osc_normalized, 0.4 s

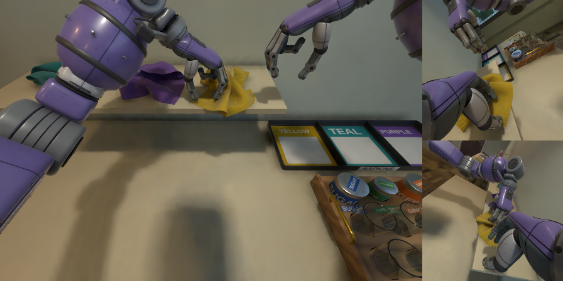R 538 -166 1133, 0 0 -100, 28 96 0, 39, tips 15 20 124, 24 74 125, 6 74 125, -10 41 66. L 566 15 1060, 0 0 -100, -17 99 0, 36, tips 15 -21 124, 24 -72 125, 6 -72 125, -10 -40 67. Base. Head 0 46. Camera 173 0 1296, 70 0 -72, 0 -100 0

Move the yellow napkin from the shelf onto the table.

[0.000, 0.000, 0.000, 0.000, 0.000, 0.000, 0.18, 0.000, 0.000, 0.000, 0.000, 0.000, 0.000, 0.000, 0.000, 0.000, 0.000, 0.000, 0.000, 0.000, 0.000, -0.021, 0.000, 0.000, 0.000, 0.25, 0.000, 0.000, 0.000, 0.000, 0.000, 0.000, 0.000, 0.000, 0.000, 0.000, 0.000, 0.000, 0.000, 0.000, 0.000, 0.000, 0.000]
